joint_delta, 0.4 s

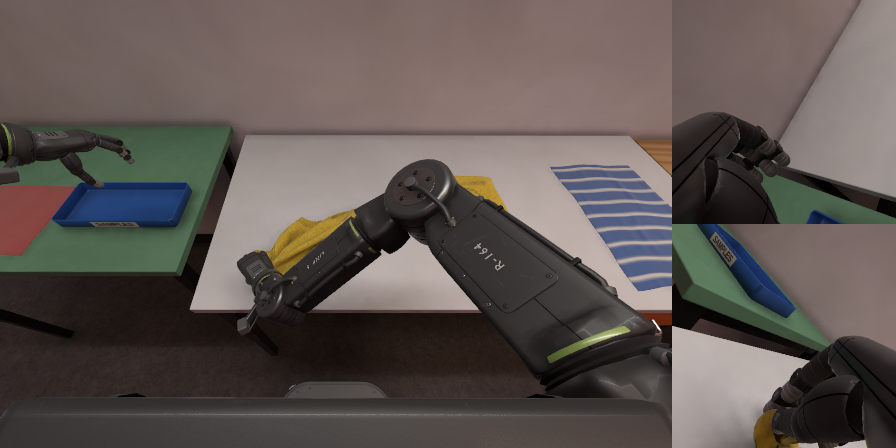R joints 78 -12 -130 95 2 -64 118, 394 205 872, 30 24 -92, 71 58 39, 0, tips 12 40 104, 18 48 107, 3 46 105, -12 46 103, -25 46 93. L joints 88 84 -91 84 124 -50 -48, 523 457 1081, 16 -12 -98, -80 56 -20, 59, tips 13 -4 105, 18 -75 106, 3 -76 105, -10 -76 102, -24 -78 90. Torso joints 792. Base. Head 0 54. Camera 126 3 1452, 58 0 -81, 0 -100 0

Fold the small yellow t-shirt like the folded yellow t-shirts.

R500500500500500500500555t501467500i500524499m500525500r501525499l503526499 L500500500500500500500501t500500500i500499500m500500500r500500500 B500500500
